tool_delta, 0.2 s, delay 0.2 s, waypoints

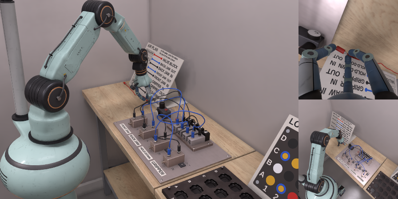R -30 691 1436, 13 99 10, -45 -3 89, 26, tips 0 -43 146, 9 4 147, -9 5 147. Camera 755, -1 44 90, 100 2 0

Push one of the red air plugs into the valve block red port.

R515504494500506500496t500500500i498500499m502499499
